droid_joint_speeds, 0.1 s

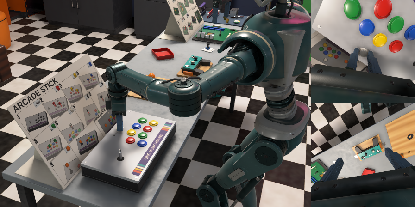R joints -23 134 45 117 131 -83 51, 353 -222 1147, 0 0 -100, 0 100 0, 110. L joints 65 87 -72 102 -93 83 -123, 377 479 922, 0 0 -100, -67 75 0, 24. Torso joints 402. Base. Camera -300 1214 1629, 49 -69 -53, -81 -58 1

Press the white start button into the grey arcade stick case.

[0.00, -0.01, 0.00, 0.01, 0.00, 0.00, 0.00, 0.00, 0.12, -0.03, 0.11, 0.05, 0.03, 0.22, 0.07, 0.78, 0.001, 0.000, 0.000, 0.00]
